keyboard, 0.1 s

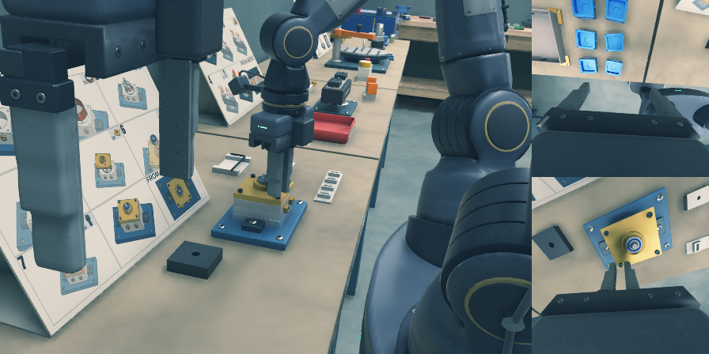R 42 318 776, 1 100 -1, 53 0 85, 14. L -65 119 267, 0 100 0, 28 0 96, 110. Base. Camera 402, 2 36 93, 100 -7 0

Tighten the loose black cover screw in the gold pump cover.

R> q12
